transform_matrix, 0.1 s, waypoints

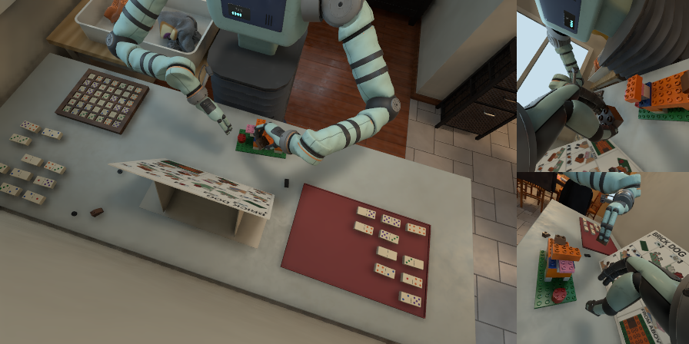R 349 -7 880, -12 25 -96, 59 80 13, 41, tips 12 12 104, 18 66 106, 4 65 106. L 385 137 911, 6 -37 -93, 57 78 -27, 26, tips 13 -19 104, 17 -57 105, 3 -58 105. Base. Camera 777 199 1597, -39 -6 -92, -30 95 6
right matrix: -0.801 0.586 -0.123 0.349 0.548 0.800 0.246 -0.007 0.242 0.130 -0.961 0.880; gripper: 0.041; thumb: 0.012 0.012 0.104; index: 0.018 0.066 0.106; middle: 0.004 0.065 0.106
left matrix: -0.819 0.570 0.060 0.385 0.512 0.775 -0.370 0.137 -0.257 -0.272 -0.927 0.911; gripper: 0.026; thumb: 0.013 -0.019 0.104; index: 0.017 -0.057 0.105; middle: 0.003 -0.058 0.105
base: 0.000 0.000 0.000

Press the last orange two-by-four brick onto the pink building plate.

right matrix: -0.748 0.663 -0.031 0.352 0.638 0.730 0.245 -0.015 0.185 0.164 -0.969 0.873; gripper: 0.040; thumb: 0.012 0.013 0.104; index: 0.018 0.067 0.106; middle: 0.004 0.065 0.105
left matrix: -0.735 0.676 0.048 0.374 0.623 0.702 -0.344 0.128 -0.267 -0.223 -0.938 0.911; gripper: 0.012; thumb: 0.014 -0.035 0.100; index: 0.017 -0.046 0.102; middle: 0.004 -0.052 0.103
base: 0.001 -0.001 0.000
